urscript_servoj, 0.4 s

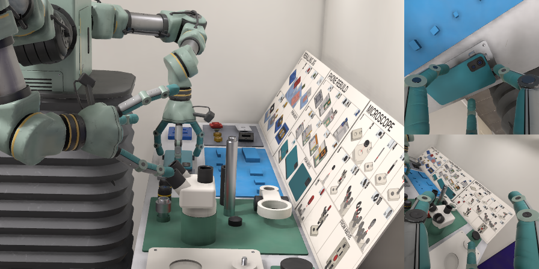R joints 11 121 -85 125 33 84 70, 284 -424 1028, 82 57 -7, 57 -82 3, 142, tips 0 -82 147, 71 41 147, -71 41 147. L joints 85 38 -109 136 -136 93 -18, 325 148 814, -1 1 -100, -1 -100 -1, 93, tips 0 54 147, 47 -27 147, -47 -27 147. Torso joints 330. Base. Camera 322 -1565 1313, 4 97 -25, 100 -3 3
servoj([0.2004, 2.1133, -1.4781, 2.1785, 0.5781, 1.4672, 1.2229]) # right
rq_move(0) # right
set_thumb([0.000, -0.082, 0.147]) # right
set_index([0.071, 0.041, 0.147]) # right
set_middle([-0.071, 0.041, 0.147]) # right
servoj([1.4849, 0.6611, -1.8951, 2.3660, -2.3768, 1.6303, -0.3229]) # left
rq_move(89) # left
set_thumb([0.000, 0.054, 0.147]) # left
set_index([0.047, -0.027, 0.147]) # left
set_middle([-0.047, -0.027, 0.147]) # left
set_torso([0.330])
set_base([0.000, 0.000, 0.0000])

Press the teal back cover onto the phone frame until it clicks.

servoj([1.4986, 0.7828, -1.9270, 2.3909, -2.3869, 1.5967, -0.3995]) # left
rq_move(157) # left
set_thumb([0.000, 0.033, 0.147]) # left
set_index([0.029, -0.017, 0.147]) # left
set_middle([-0.030, -0.017, 0.147]) # left
set_base([0.000, 0.000, -0.0001])
